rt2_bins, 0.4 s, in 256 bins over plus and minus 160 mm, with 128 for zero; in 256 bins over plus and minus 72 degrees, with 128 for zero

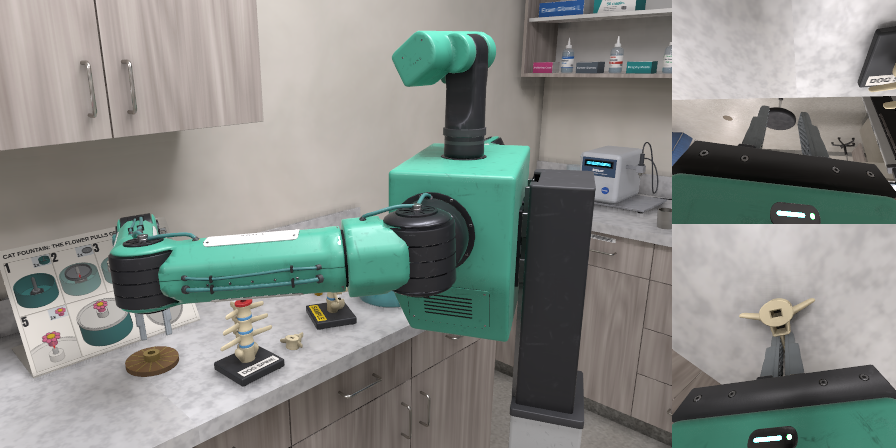R 372 -778 23, -6 12 -99, 88 48 0, 4. L 623 203 155, -34 31 -89, -67 -74 0, 38. Base. Camera -117 1036 679, 36 -89 -28, -93 -37 -3

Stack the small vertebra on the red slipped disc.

0 139 142 181 128 128 131 255 128 128 128 128 128 128 168 128 128 128
